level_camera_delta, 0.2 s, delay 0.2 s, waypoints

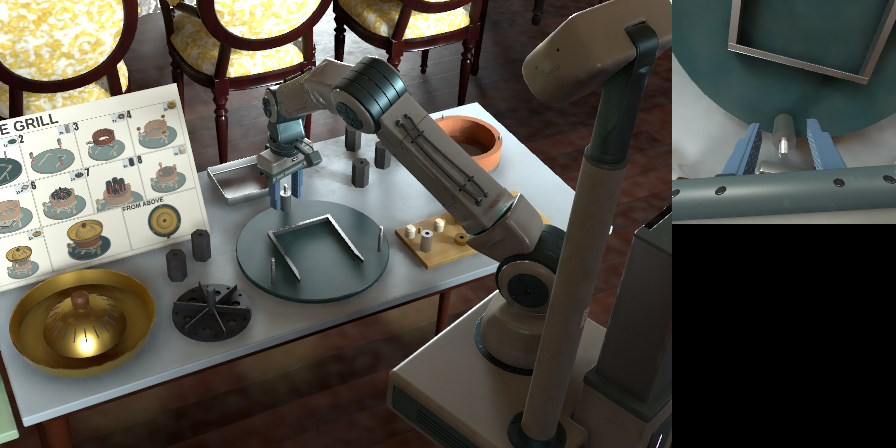R -64 1217 1569, 0 100 0, -71 0 -71, 46. Base. Camera 1259, 2 63 77, 100 -3 0

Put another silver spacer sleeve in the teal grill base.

R501487499500500500500
